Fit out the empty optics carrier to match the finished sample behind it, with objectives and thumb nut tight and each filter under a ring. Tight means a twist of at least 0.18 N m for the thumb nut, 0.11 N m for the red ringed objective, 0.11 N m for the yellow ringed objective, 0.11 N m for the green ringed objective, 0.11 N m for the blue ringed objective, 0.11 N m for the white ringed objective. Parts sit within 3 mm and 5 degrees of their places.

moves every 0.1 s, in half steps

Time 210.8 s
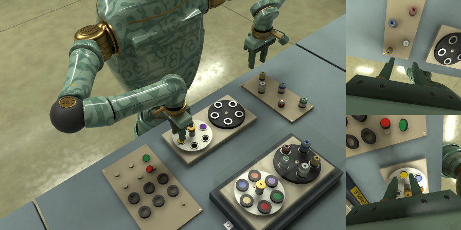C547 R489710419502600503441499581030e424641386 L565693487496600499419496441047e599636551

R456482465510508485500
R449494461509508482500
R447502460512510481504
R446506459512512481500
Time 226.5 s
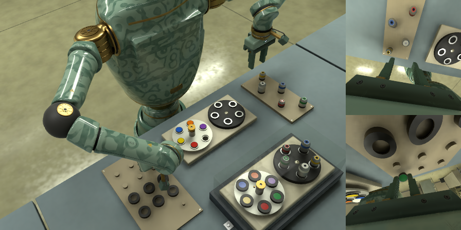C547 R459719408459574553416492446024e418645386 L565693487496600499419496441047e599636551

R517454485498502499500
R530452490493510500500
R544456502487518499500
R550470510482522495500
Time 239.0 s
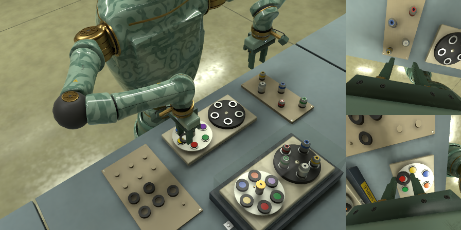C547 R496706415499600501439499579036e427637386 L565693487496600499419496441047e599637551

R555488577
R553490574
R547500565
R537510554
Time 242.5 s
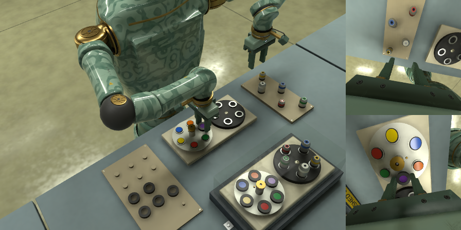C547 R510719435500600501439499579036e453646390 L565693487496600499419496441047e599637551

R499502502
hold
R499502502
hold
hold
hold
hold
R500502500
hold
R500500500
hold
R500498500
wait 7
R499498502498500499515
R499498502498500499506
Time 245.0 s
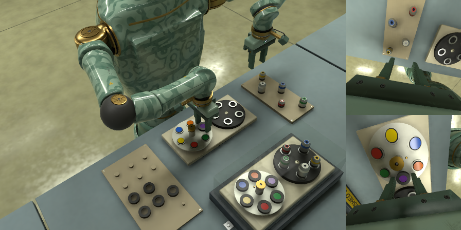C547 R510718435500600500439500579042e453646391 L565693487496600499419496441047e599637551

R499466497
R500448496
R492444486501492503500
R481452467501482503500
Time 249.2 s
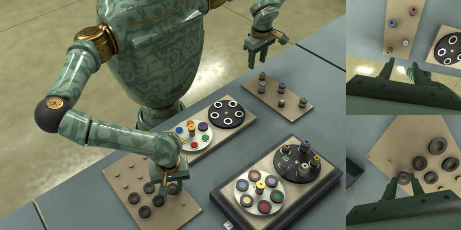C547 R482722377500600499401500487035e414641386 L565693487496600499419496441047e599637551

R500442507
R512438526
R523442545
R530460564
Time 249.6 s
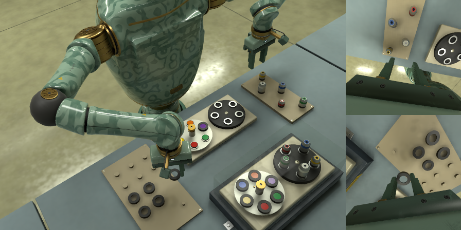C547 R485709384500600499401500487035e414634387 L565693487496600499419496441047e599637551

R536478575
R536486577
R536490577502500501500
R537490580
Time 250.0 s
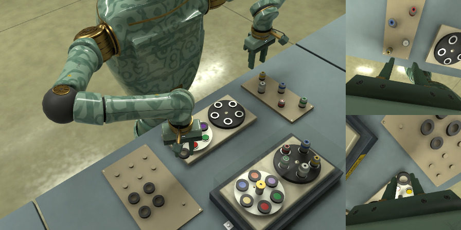C547 R493706401499600499401499487035e423632387 L565693487496600499419496441047e599637551

R535490579
R532498570
R526512557
R517526537
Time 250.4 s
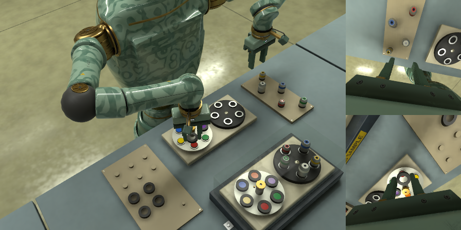C547 R500707415499600499401499487035e434632387 L565693487496600499419496441047e599637551

R508536517
R502534504
R500526500
R500520500
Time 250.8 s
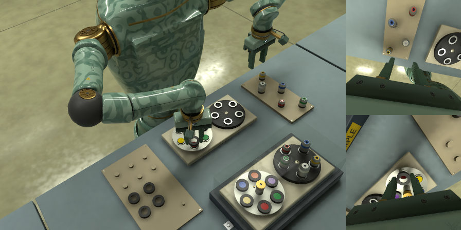C547 R501714416499600500401499487035e437637387 L565693487496600499419496441047e599637551

R500516500
R500510500
R498504499
hold
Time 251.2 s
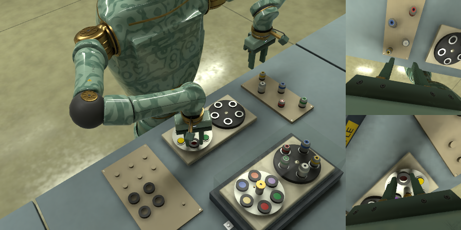C547 R501716416499600500401499487035e437638387 L565693487496600499419496441047e599637551

R499500502
hold
R500500500
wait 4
R499500502
R499502502
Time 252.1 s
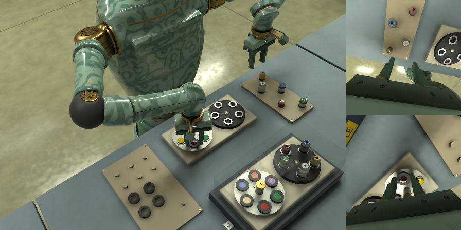C547 R501717416499600500401499487035e437638387 L565693487496600499419496441047e599637551

hold
R499502502
R499502502
R499502502
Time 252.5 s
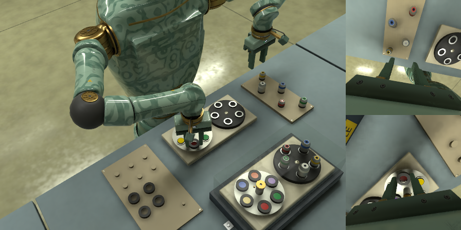C547 R500717416499600500401499487035e437639387 L565693487496600499419496441047e599637551

R500502500
R500502500
R499502502
hold
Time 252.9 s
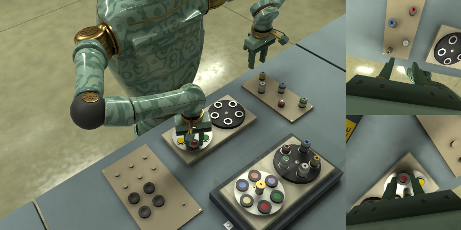C547 R500718416499600500401499487035e437639387 L565693487496600499419496441047e599637551

R500500500
hold
R500502500
hold
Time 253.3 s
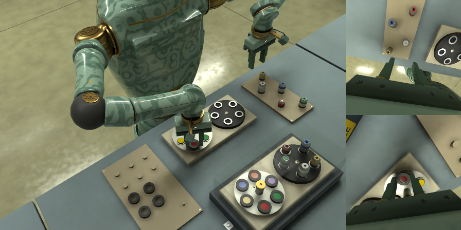C547 R501718416499600500401499487035e437639387 L565693487496600499419496441047e599637551

R500502500
hold
hold
R499502502
hold
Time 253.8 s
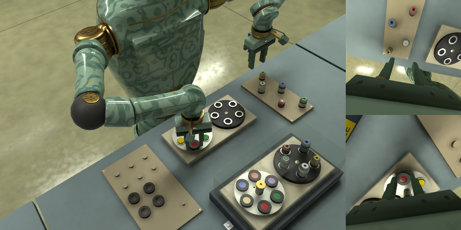C547 R501719416499600500401499487035e437640387 L565693487496600499419496441047e599637551

R499502502
R499502502
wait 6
R499500502
hold
hold
R501498503
hold
hold
hold
hold
hold
R499498502
hold
hold
hold
R499496502
hold
hold
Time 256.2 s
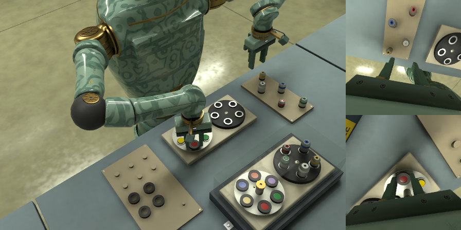C547 R501719416499600499401499487035e437640387 L565693487496600499419496441047e599637551

hold
hold
hold
hold
hold
R499498502
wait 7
R499498502500500500514
R499498502500500500507
hold
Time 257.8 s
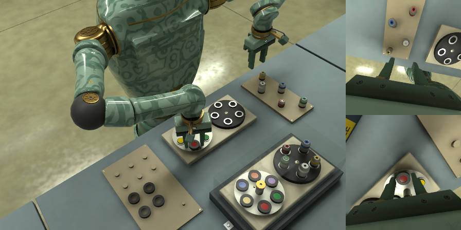C547 R501719416499600499401499487042e437640387 L565693487496600499419496441047e599637551

R500500500
R500498500
R500486500
R497470501
R497454501
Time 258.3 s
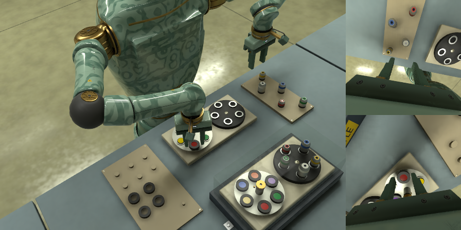C547 R501716416500600499401499487042e437638387 L565693487496600499419496441047e599637551

R495446497500506500500
R488452490502516501500
R481464481502526501500
R478482479500532500500
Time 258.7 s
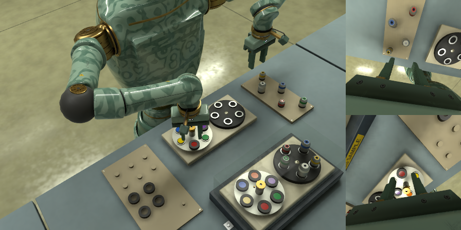C547 R498706414499600500400499498042e432633387 L565693487496600499419496441047e599637551

R478494479499534502500
R478500479499532502500
R478502479500532500500
R475502480500532500500
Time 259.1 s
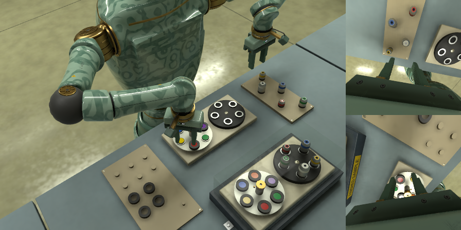C547 R494705409499600500403499523042e426633386 L565693487496600499419496441047e599637551

R475502480500532500500
R476504478500532500500
R476504478500532500500
R478504479500532500500
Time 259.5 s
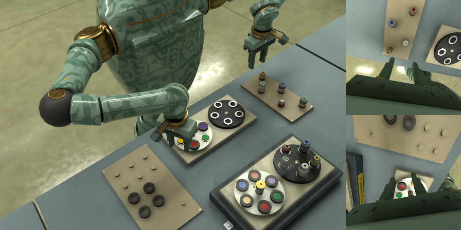C547 R489706404499600501411499546042e419635386 L565693487496600499419496441047e599637551

R477502481500532500500
R477502481500532500500
R477502481500532500500
R475502480499532502500
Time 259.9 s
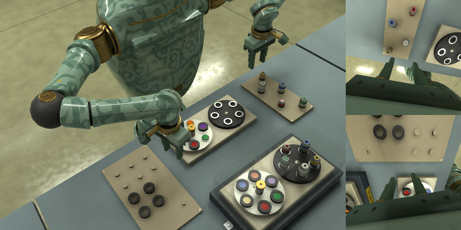C547 R485707399500600501425499566042e413637387 L565693487496600499419496441047e599637551

R473502478499532502500
R475504480500532500500
R477504481500532500500
R478502479500532500500
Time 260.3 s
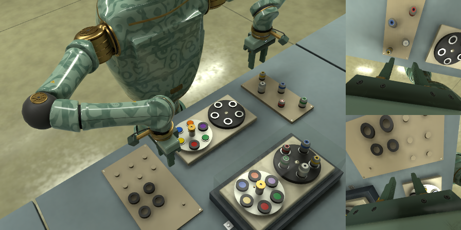C547 R479708394499600501444499583042e407638388 L565693487496600499419496441047e599637551

R476500478500532500504
R476500478500532500500
R478502479500532500500
R480502480500532500500
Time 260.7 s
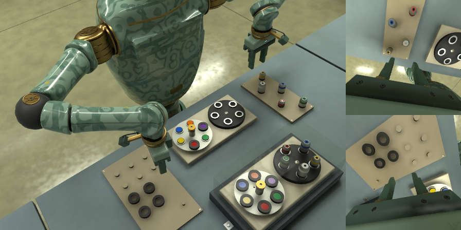C547 R475708389500600502465498594046e401640389 L565693487496600499419496441047e599637551

R478502479500532500500
R475504480500532500500
R475504480499532502503
R475508480499532502500
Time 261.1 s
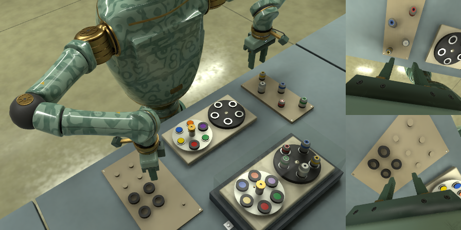C547 R469709384500600502489498599049e397641391 L565693487496600499419496441047e599637551

R478514479500532500495
R480524483500528500500
R484534488500522500500
R489540491500514500500
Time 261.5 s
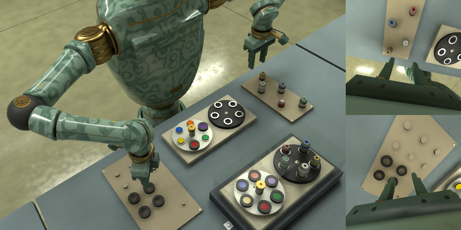C547 R465714379500600502510498599044e394644392 L565693487496600499419496441047e599637551

R493542496
R497536501498502499500
R499528502
R499520502
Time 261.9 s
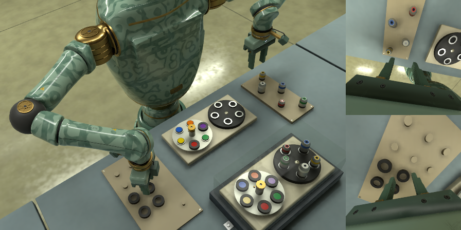C547 R464722379501600501513499599044e394647392 L565693487496600499419496441047e599637551

R500514500
R500510500500500500500
R500506500
hold
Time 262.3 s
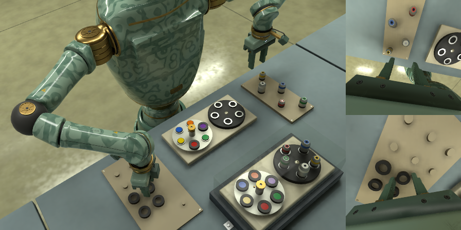C547 R464725379501600501514498599044e394648392 L565693487496600499419496441047e599637551

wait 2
R500500500
R500502500500500500493
hold
R499500502500500500493
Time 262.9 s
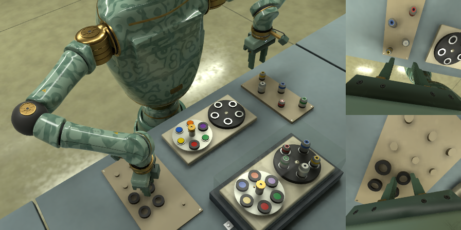C547 R464725379501600501513498599036e394648392 L565693487496600499419496441047e599637551

hold
hold
hold
R500486500
R499472502e497482501
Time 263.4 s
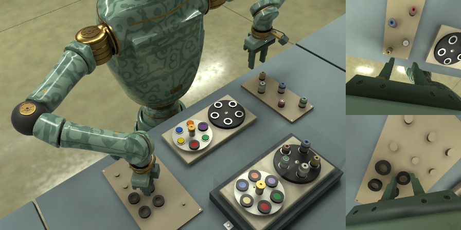C547 R464724379501600501514498599036e394648392 L565693487496600499419496441047e599637551

R500454504
R504442509
R515438528500504500500
R525444554502508501500
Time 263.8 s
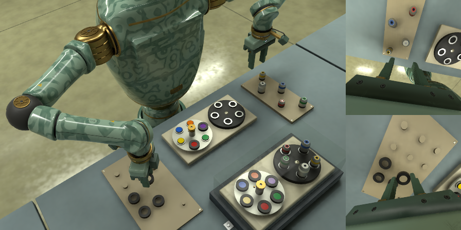C547 R466713382501600501515499599036e393643392 L565693487496600499419496441047e599637551

R532462572501510503500
R538480583500512500500
R541488585500512500500
R541490585502512501500
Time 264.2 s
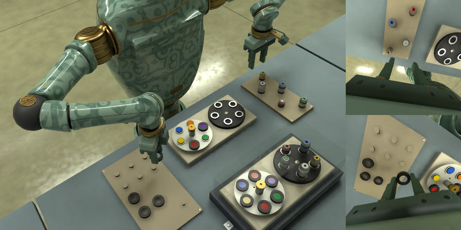C547 R473707398500600500523499597036e401641389 L565693487496600499419496441047e599637551

R541492585502512501500
R541492585501512498500
R541492585501512498500
R541492585500512500500
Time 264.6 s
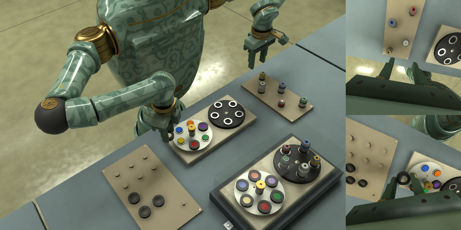C547 R482705417500600501532499595036e416642386 L565693487496600499419496441047e599637551

R537500576500510500500
R532512562503508499500e571510500
R519526541503506499500e547516501
R511534521e525524502
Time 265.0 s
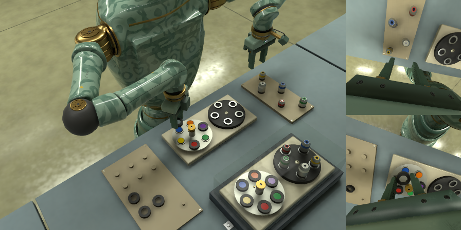C547 R489708430500600501538499592036e432644385 L565693487496600499419496441047e600637551

R504534509
R500528504
R498522499
R498516499
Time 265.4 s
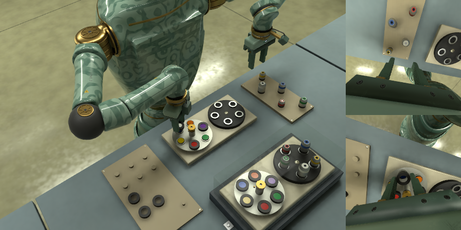C547 R489714431500600501538499592036e433649386 L565693487496600499419496441047e599637551

R498510499
R499506502
R500504500
R500502500
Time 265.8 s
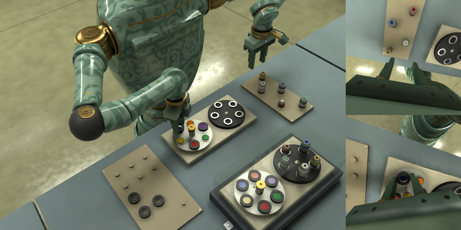C547 R489716431500600501538499592036e433650386 L565693487496600499419496441047e599637551

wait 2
R499500502
R499502502
R499504502
hold
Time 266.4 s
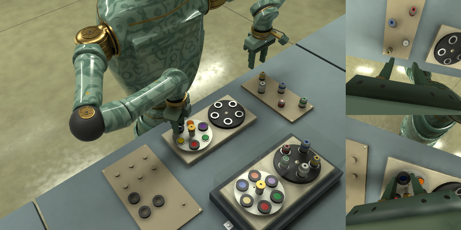C547 R489717431500600501538499592036e433650386 L565693487496600499419496441047e599637551

R500502500
R498504499
hold
hold
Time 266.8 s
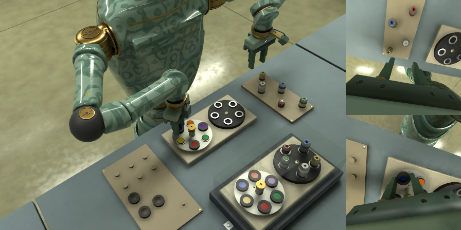C547 R489718431500600501538499592036e433651386 L565693487496600499419496441047e599637551

R500502500
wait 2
R499502502
hold
R499504502
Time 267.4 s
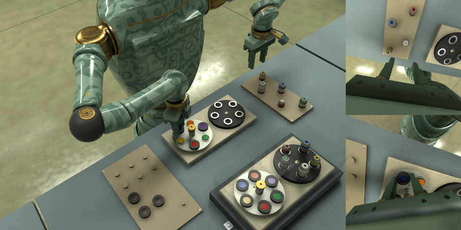C547 R489718431500600501538499592036e433651386 L565693487496600499419496441047e599637551

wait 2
R500500500
hold
R500502500
hold
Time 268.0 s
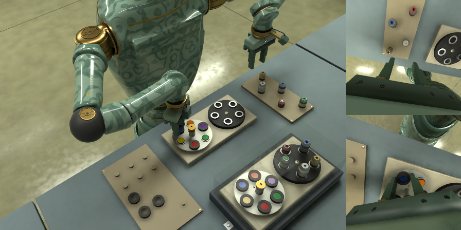C547 R489719431500600501538499592036e433651386 L565693487496600499419496441047e599637551

R499502502
R500502500
hold
R500502500
hold
hold
hold
hold
hold
R500500500
hold
R500498500
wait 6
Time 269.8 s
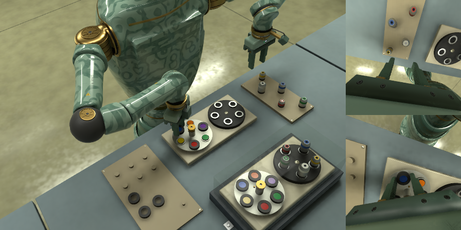C547 R489719431500600501538499592036e433651386 L565693487496600499419496441047e599637551

R500498500500502500514
R500498500500502500506
hold
hold
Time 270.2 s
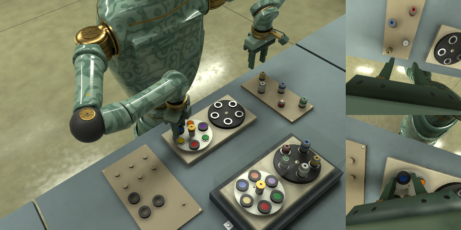C547 R489719431500600502539499592042e433651386 L565693487496600499419496441047e599637551

R497494501
R497482501
R499464502
R498446499
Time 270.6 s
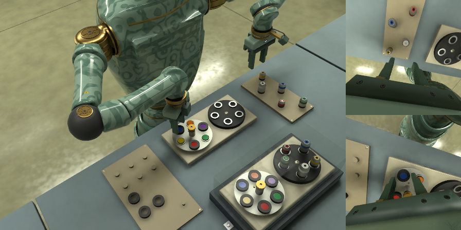C547 R489713431500600501539499592042e433649386 L565693487496600499419496441047e599637551

R493444481500498500500
R484456450500494500500
R479476425500494500500
R477492412500494500500
